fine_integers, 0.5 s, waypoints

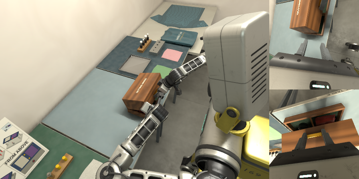R 399 -265 133, 47 1 -88, -2 100 0, 50. L 370 -66 195, 43 -44 -79, -88 -2 -47, 44. Base. Camera 159 388 910, 36 -58 -73, -88 -47 -6
39903,-26478,13304,-320,26500,87,5001,37011,-6569,19496,-19806,21838,-10124,4420,0,0,0

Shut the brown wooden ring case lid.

38425,-26481,10173,-352,25804,-2,4618,37025,-6524,19481,-19862,21880,-10111,4459,1,1,1
